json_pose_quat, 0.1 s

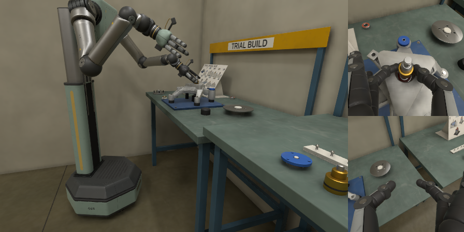R 612 -399 1117, 84 -4 -53, -6 -100 -1, 40, tips 0 -30 144, 23 103 129, 0 28 146, -23 99 133. L 694 75 940, 76 -11 -64, -14 -99 1, 22, tips 0 21 144, 23 -89 140, 0 -19 146, -23 -78 146. Base. Camera 613 -1343 1088, -5 96 -28, 100 6 1
{"right": {"position": [0.612, -0.399, 1.117], "rotation": [0.010, 0.875, -0.027, 0.483], "gripper": 0.040, "thumb": [0.000, -0.030, 0.144], "index": [0.023, 0.103, 0.129], "middle": [0.000, 0.028, 0.146], "ring": [-0.023, 0.099, 0.133]}, "left": {"position": [0.694, 0.075, 0.940], "rotation": [0.034, 0.903, -0.062, 0.424], "gripper": 0.022, "thumb": [0.000, 0.021, 0.144], "index": [0.023, -0.089, 0.140], "middle": [0.000, -0.019, 0.146], "ring": [-0.023, -0.078, 0.146]}, "base": [0.000, 0.000, 0.000]}

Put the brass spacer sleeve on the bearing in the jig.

{"right": {"gripper": 0.041, "thumb": [0.000, -0.031, 0.144], "index": [0.023, 0.102, 0.129], "ring": [-0.023, 0.102, 0.129]}, "left": {"position": [0.694, 0.075, 0.938], "gripper": 0.008, "thumb": [0.000, 0.007, 0.139], "index": [0.023, -0.089, 0.139], "middle": [0.000, 0.002, 0.138]}}
